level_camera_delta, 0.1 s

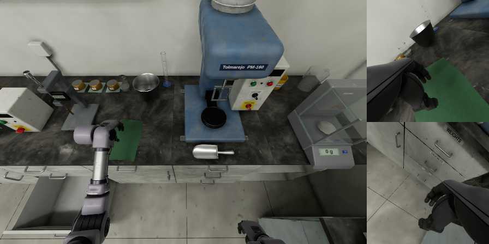R 270 812 -98, 0 90 -43, 0 43 90, 41, tips 15 19 124, 23 75 125, 5 75 125, -11 40 66, -27 38 59. L -346 681 357, 1 100 0, -4 0 -100, 49, tips 15 -15 124, 23 -79 125, 5 -79 125, -11 -40 66, -27 -38 59. Base. Head 0 57. Camera 1570, 0 84 54, 100 0 0

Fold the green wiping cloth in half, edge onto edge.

R500500500500500500501t500500501i500500500m500500500r500500500l500500500 L497521501500500500499t500500500i500500500m500500500r500501500l500500499 E501500
